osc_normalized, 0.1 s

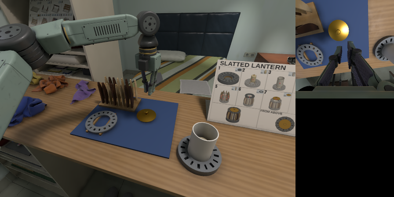R 720 -225 973, -1 0 -100, -31 -95 1, 13. Base. Camera 232 -313 1265, 81 16 -57, 17 -98 -2

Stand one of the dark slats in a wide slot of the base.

[0.096, 0.141, -0.003, 0.003, -0.001, 0.083, 0.78, 0.000, 0.000, 0.000]
